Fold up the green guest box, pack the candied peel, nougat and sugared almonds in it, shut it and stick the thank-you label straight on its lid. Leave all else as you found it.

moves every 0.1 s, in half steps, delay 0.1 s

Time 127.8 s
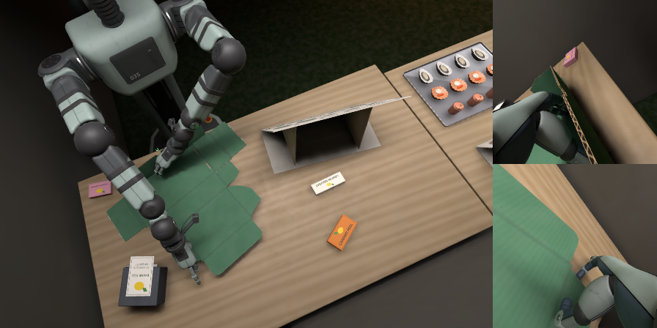C569 R442729261494599512538514409071t513515590i513568592m503628585r492534556e395642327 L412731344490599506576504565081t513507602i518411604m503410605r489410602e480636384

hold
Lm499501501
hold
Lm499501502
hold
Lt500499500
hold
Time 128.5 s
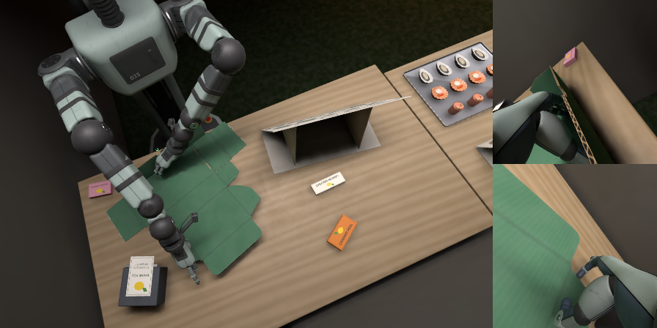C569 R442727261494599512538514409071t513515590i513568592m503628585r492534556e395640327 L412731344490599507576503565081t513507602i518411604m503410605r489410602e480636384

hold
Rm500493507 Lm499502501
Rm500484514
Rm500484513
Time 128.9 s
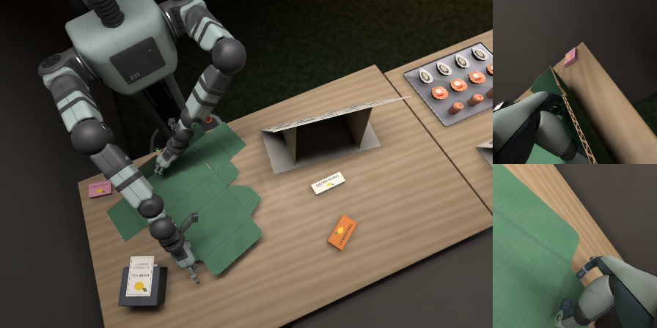C569 R442727261494599512538514409070t513515590i513568592m503625589r492534556e395640327 L412731344490599506576504565081t513507602i518411604m503410605r489410602e480636384

Rm500482511
Rm499481509
Rm500481508 Lm500502501
Rm500481506
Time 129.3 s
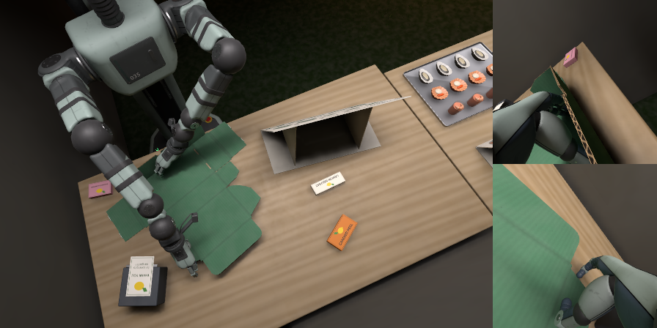C569 R442727261494599512538514409059t513515590i513568592m502603603r492534556e395640327 L412731344490599507576504565081t513507602i518411604m503410605r489410602e480636384

Rm501480504
Rm501480503
Rm501480501
Rm501483499
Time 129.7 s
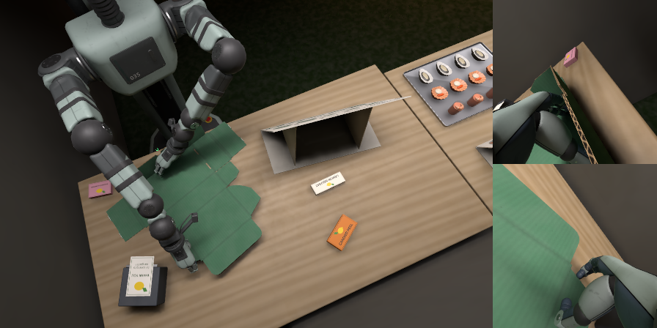C569 R442727261494599512538514409047t514515590i513568592m502579609r492534556e395640327 L412731344490599507576504565081t513507602i518411604m504410605r489410602e480636384

Rm501488498
Rm501491497 Lm499502501
hold
Rm502493496
